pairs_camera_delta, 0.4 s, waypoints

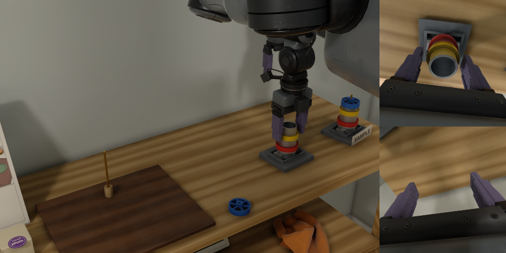R 274 -167 1457, 1 88 48, -91 21 -35, 94. L 262 14 1307, 1 87 49, 86 -26 45, 69. Base. Camera 1549, -1 -88 -48

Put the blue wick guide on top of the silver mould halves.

R: position x=+0 y=+0 z=+0 | L: position x=-13 y=-36 z=-42 rotation rx=-0.1 ry=+0.1 rz=-0.1 | base forward=+0 left=+0 turn_left=+0.0
